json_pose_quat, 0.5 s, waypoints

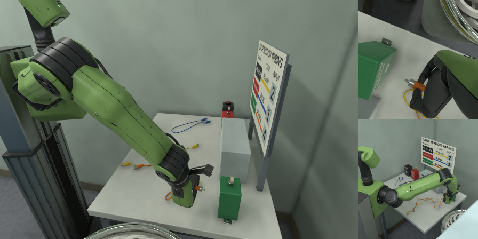R 543 -352 931, 48 74 -47, -25 -40 -88, 3, tips 19 33 106, 18 57 108, 6 45 63, -10 43 55. Base. Camera 448 -808 1406, 9 89 -45, 99 -11 -2
{"arm": {"position": [0.543, -0.352, 0.931], "rotation": [0.493, -0.823, 0.242, -0.145], "gripper": 0.003, "thumb": [0.019, 0.033, 0.106], "index": [0.018, 0.057, 0.108], "middle": [0.006, 0.045, 0.063], "ring": [-0.010, 0.043, 0.055]}, "base": [0.000, 0.000, 0.000]}

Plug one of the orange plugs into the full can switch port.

{"arm": {"position": [0.543, -0.353, 0.903], "rotation": [0.492, -0.823, 0.242, -0.145], "gripper": 0.000, "thumb": [0.019, 0.040, 0.103], "index": [0.020, 0.050, 0.104], "ring": [-0.010, 0.042, 0.056]}}
